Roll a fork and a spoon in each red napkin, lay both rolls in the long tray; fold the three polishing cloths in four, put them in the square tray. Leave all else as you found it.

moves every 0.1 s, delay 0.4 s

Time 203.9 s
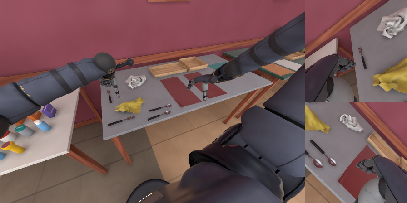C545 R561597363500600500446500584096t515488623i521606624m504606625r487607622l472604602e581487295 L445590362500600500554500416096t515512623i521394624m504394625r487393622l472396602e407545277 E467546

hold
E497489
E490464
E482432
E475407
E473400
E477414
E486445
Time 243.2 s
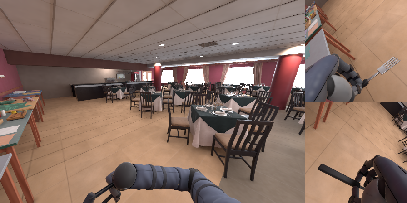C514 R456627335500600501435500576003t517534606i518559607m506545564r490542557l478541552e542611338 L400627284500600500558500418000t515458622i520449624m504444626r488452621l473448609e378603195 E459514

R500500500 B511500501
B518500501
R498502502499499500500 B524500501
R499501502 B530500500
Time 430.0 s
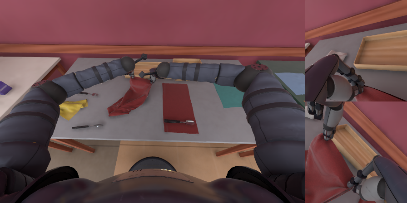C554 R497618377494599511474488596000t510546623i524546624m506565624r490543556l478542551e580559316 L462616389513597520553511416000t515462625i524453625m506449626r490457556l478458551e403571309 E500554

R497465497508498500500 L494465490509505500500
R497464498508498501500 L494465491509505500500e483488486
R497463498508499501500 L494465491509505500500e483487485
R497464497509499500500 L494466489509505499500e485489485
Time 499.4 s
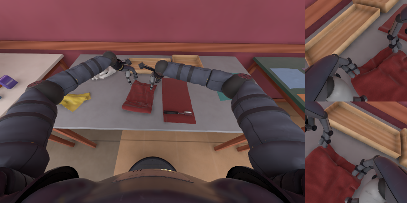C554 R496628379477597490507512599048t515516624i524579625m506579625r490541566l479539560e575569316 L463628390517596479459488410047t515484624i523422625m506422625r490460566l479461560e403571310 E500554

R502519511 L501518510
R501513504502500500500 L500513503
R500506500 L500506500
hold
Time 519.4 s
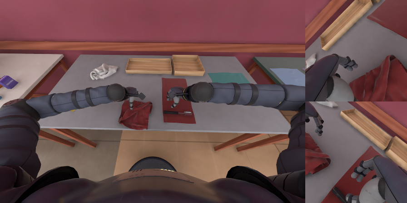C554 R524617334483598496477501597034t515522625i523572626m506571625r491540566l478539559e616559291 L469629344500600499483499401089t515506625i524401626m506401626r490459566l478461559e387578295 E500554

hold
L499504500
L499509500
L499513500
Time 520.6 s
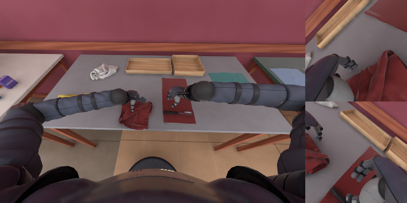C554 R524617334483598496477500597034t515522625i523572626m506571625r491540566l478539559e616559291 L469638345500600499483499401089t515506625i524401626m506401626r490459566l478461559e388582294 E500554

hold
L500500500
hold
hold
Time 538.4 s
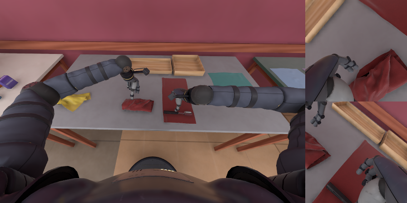C554 R529621333489599498489501599043t515506622i515584619m507543575r491540566l478539559e616561291 L469624353493590458485457411078t515500624i524407626m507406625r490460566l478461560e400571308 E500554

R503523499500505498500t500503499i500496500
R502519499500504498500
R502513499t500499500
R501507499500501499500t500502500
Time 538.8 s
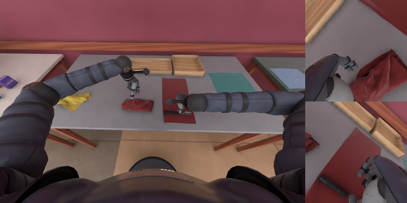C554 R535630332497600500504500600022t517520607i517571607m507543575r491540566l478539559e614565293 L469624353493590458485457411078t515500624i524407626m507406625r490460566l478461560e400571308 E500554

Rt500501500i500498500m500500499r500500499l501500500
Rt500502500i500500501
R500500500i500498500
Ri500501500
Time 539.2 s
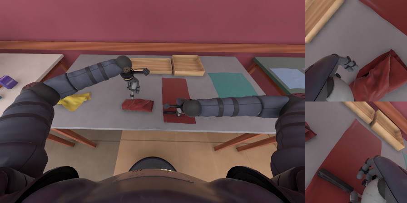C554 R536638332500600500509500600017t517524606i517568607m507543575r491540566l478539559e611570294 L469624353493590458485457411078t515500624i524407626m507406625r490460566l478461560e400571308 E500554

R500502500
R501505500
R501509500
R501512500
R501513500
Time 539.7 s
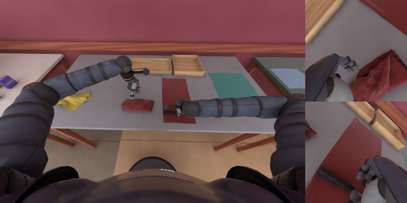C554 R536639332500600500510500600013t517526606i517566608m507543574r491540566l479539559e611571294 L469624353493590458485457411078t515500624i524407626m507406625r490460566l478461560e400571308 E500554

R500513500
R500511500e498503501
R500507500e499501501
R500503500
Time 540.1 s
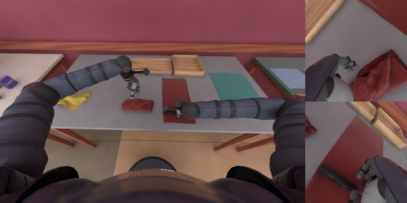C554 R536643332500600500510500600014t517526606i517568608m507543574r491540566l479539559e611573293 L469624353493590458485457411078t515500624i524407626m507406625r490460566l478461560e400571308 E500554

hold
hold
Rt501505500i501495500
hold
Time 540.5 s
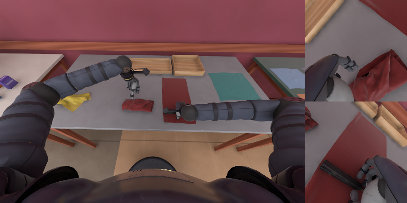C554 R537647332500600500510500600014t517526606i517568608m507543574r491540566l479539559e610574293 L469624353493590458485457411078t515500624i524407626m507406625r490460566l478461560e400571308 E500554

Ri500495500
Rt500502500i500495500
Ri500495500
Rt500502500i501495500
Rt500503500i501495500
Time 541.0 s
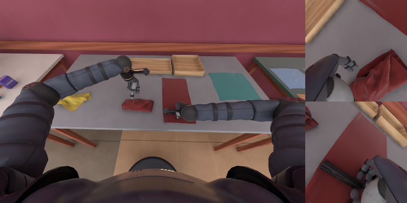C554 R537648332500600500510500600009t517530606i518564608m507543574r491540566l479539559e610574293 L469624353493590458485457411078t515500624i524407626m507406625r490460566l478461560e400571308 E500554

Rt500500499i500499499
Rt500502498i500497497m500500498r499500498l500500498
Rt501503498m500500497r500500497
Rt501504498i501496498m500500497r500500497l500500497
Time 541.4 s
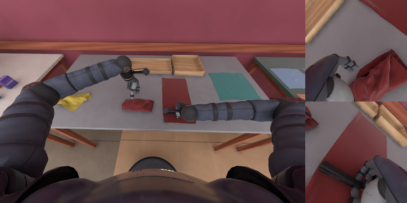C554 R537648332500600500510500600004t517532607i518559608m507543574r491540566l479539559e610574293 L469624353493590458485457411078t515500624i524407626m507406625r490460566l478461560e400571308 E500554

Rt500503499m500500497r500500497
Rm500500497r500500497l500500498
Rm500500497r500500497l500501498
hold
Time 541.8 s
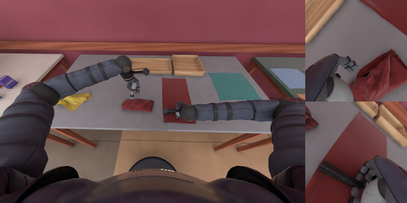C554 R537648332500600500510500600003t518533606i518558608m507543572r490540564l479540558e610574293 L469624353493590458485457411078t515500624i524407626m507406625r490460566l478461560e400571308 E500554

Rm500500497r500501498l500501498
hold
hold
R500498500m500501499r499501499l500500499
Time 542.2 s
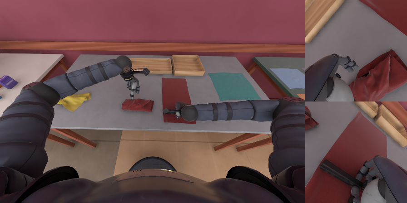C554 R537648332500600500510500600002t518533606i519558608m507543568r490540560l479540554e610574293 L469624353493590458485457411078t515500624i524407626m507406625r490460566l478461560e400571308 E500554

R500496501
R500495503500499500500
R500496505
R500498508500499501500
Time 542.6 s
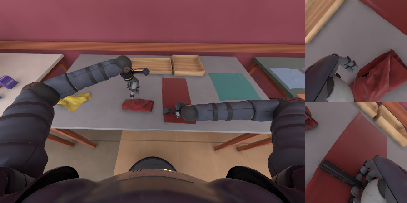C554 R537647332500600500510500600002t518533606i519558608m507543565r490541558l478541553e610574293 L469624353493590458485457411078t515500624i524407626m507406625r490460566l478461560e400571308 E500554

R500499509500498501500
R501499508500498500500
R500500508500498500500
R500502508500498500500
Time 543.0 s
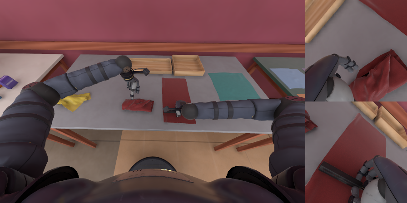C554 R537646334500600500509500600003t518533606i519558608m507544565r490542558l478541552e610573294 L469624353493590458485457411078t515500624i524407626m507406625r490460566l478461560e400571308 E500554

R500503507
R500503504501499500500
R500503501
R500501500500500500500
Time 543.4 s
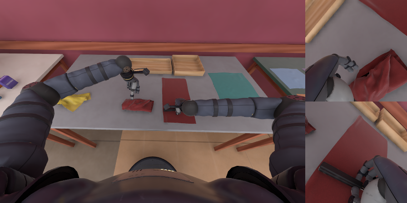C554 R537646338500600499506501600003t518533606i519558608m507544565r490542558l478541552e611573294 L469624353493590458485457411078t515500624i524407626m507406625r490460566l478461560e400571308 E500554

hold
hold
R500501499500502500500
R500501498500504500500e497500503
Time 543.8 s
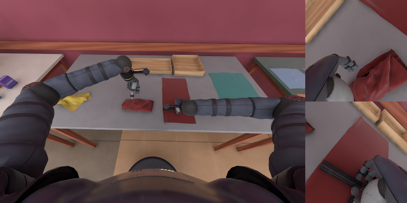C554 R537647339500600500505500600003t518533606i519558608m507544565r490542558l478541552e610573294 L469624353493590458485457411078t515500624i524407626m507406625r490460566l478461560e400571308 E500554

hold
hold
hold
Rt500501499i500497499
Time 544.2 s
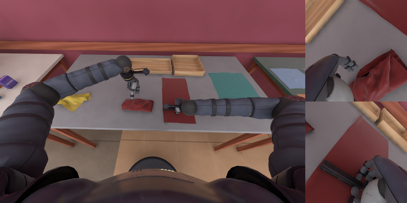C554 R537648339500600500507500600003t518533606i519558608m507544565r490542558l478541552e610573294 L469624353493590458485457411078t515500624i524407626m507406625r490460566l478461560e400571308 E500554

Rt499500500i500499500
Rt500498500i500502500
Rt500497500i500503500
Rt500495501i500504499
Rt500493500i499508499m500500502r500500502l500500502
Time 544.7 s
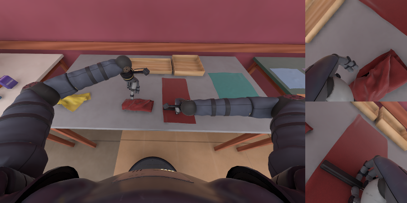C554 R537647339500600500508500600003t518533606i518559608m507544565r490542558l478541552e609573295 L469624353493590458485457411078t515500624i524407626m507406625r490460566l478461560e400571308 E500554

Rt500492501i499509500m500499506r500499504
Rt500496499m500500506l501497503
Rm500500506r500500504l501498503
Rt499501500r500501503l501499503
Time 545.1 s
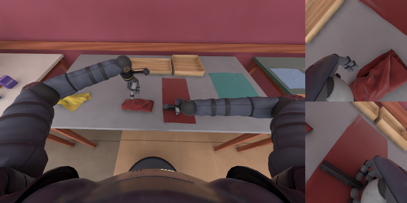C554 R537647339500600500508500600009t517529607i518562608m507544565r490542558l478541552e609573295 L469624353493590458485457411078t515500624i524407626m507406625r490460566l478461560e400571308 E500554

Rm499500503r500500502
Rr500500502l500500502
Rm500500501
Rl500500502
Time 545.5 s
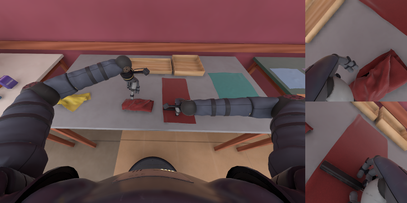C554 R537647339500600500508500600019t517523606i517570608m507544572r490541563l479539556e609573295 L469624353493590458485457411078t515500624i524407626m507406625r490460566l478461560e400571308 E500554

Rr500499501
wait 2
R500493500
R500486500
R500479499
R501475498
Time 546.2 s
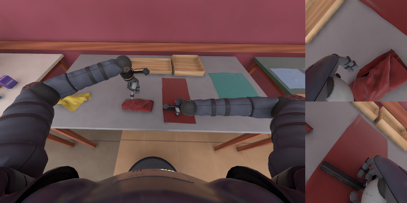C554 R537647339500600500508500600018t517524607i517570608m506544574r490540566l478539560e609573295 L469624353493590458485457411078t515500624i524407626m507406625r490460566l478461560e400571308 E500554

R507477496500498501500
R514481493500496502500
R518486489500495504500e525485475
R521489487500494505500e526485469
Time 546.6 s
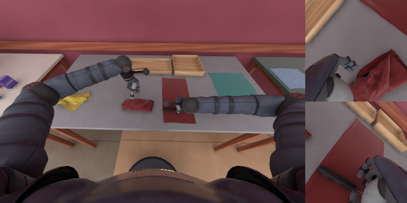C554 R537640339500600500508500600018t517524607i517570608m506544574r490540566l478539560e611571294 L469624353493590458485457411078t515500624i524407626m507406625r490460566l478461560e400571308 E500554

R522490486499493504500
R521490487500493504500
R516493490500495504500
R511496493500497502500
